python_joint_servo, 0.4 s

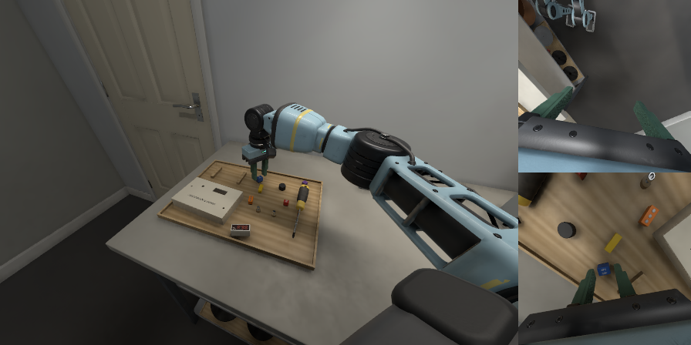R joints 120 26 -86 54 88 -93 17, 671 -252 43, 0 1 -100, -19 98 1, 34. L joints 141 74 -77 124 114 -113 55, 362 353 209, 0 0 -100, 0 100 0, 110. Torso joints 354. Base. Head -25 36. Camera 211 -37 421, 73 -34 -59, -42 -91 0
right.servo_j([2.101, 0.454, -1.493, 0.942, 1.529, -1.622, 0.298])
right.gripper.move(0.034)
left.servo_j([2.469, 1.298, -1.344, 2.158, 1.998, -1.980, 0.961])
left.gripper.move(0.110)
torso.move(0.354)
base.move(0.000, 0.000, 0.000)
head.move(-0.437, 0.628)

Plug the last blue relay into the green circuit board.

right.servo_j([2.077, 0.457, -1.492, 0.945, 1.518, -1.601, 0.297])
